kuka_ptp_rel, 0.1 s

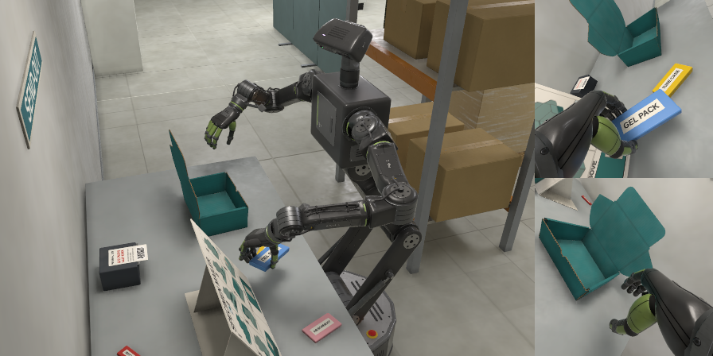R joints 24 55 -15 136 52 -78 18, 425 -218 172, 23 -1 -97, 85 49 20, 62, tips 15 9 124, 21 86 126, 4 86 125, -13 86 122, -28 88 109. L joints 53 78 -56 91 111 -61 -51, 454 392 105, 0 -1 -100, -58 82 -1, 53, tips 15 -11 124, 21 -79 126, 4 -79 125, -13 -78 121, -28 -90 109. Torso joints 459. Base. Camera 788 1530 1119, -25 -81 -53, -95 30 -1

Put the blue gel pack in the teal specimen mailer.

L: PTP_REL {A1 1.08, A2 -0.92, A3 -0.34, A4 4.22, A5 -5.60, A6 1.63, A7 9.96}
L: GRIP(38.6)
